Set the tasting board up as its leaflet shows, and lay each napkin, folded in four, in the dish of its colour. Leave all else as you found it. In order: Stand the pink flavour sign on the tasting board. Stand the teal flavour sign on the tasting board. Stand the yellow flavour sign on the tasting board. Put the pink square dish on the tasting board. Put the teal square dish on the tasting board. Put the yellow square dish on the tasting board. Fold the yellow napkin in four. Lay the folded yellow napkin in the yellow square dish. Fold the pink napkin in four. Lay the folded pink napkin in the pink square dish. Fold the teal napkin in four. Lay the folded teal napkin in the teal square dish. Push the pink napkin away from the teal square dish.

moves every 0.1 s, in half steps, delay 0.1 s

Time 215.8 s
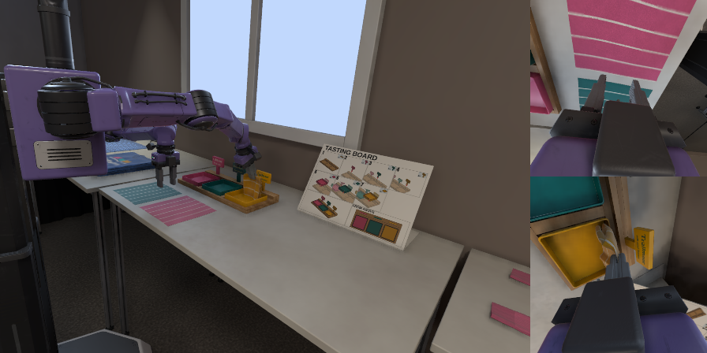C517 R491594543530589534559454567002e453520447 L407602522500600500433500425044e334558563

R486512484
R487514486
R490516490
R499514496
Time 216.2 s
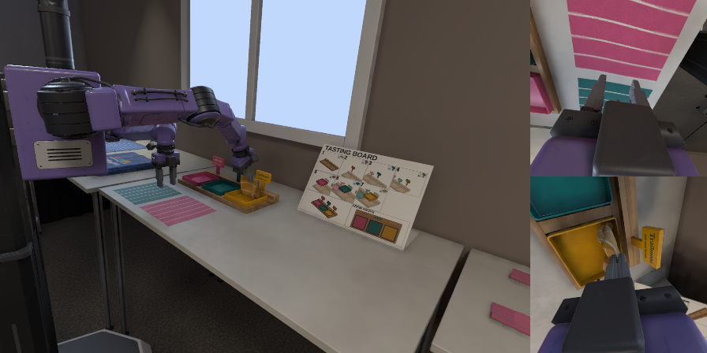C517 R489596541530589535559455567002e455518445 L407602522500600500433500425044e334558563

R505514505
R513512512
R514510516
R513510514
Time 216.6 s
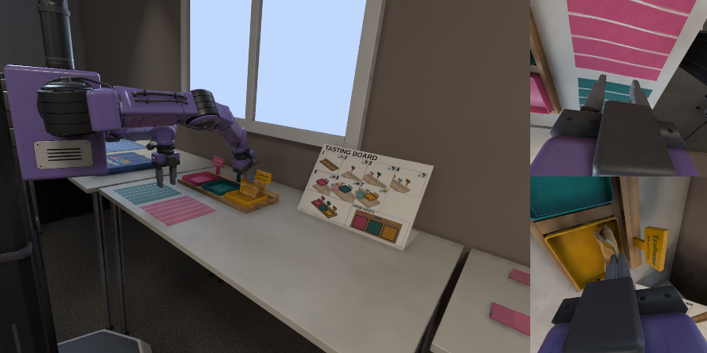C517 R490599541529589534559455567002e455520446 L407602522500600500433500425044e334558563

R509510512
hold
hold
R502500502
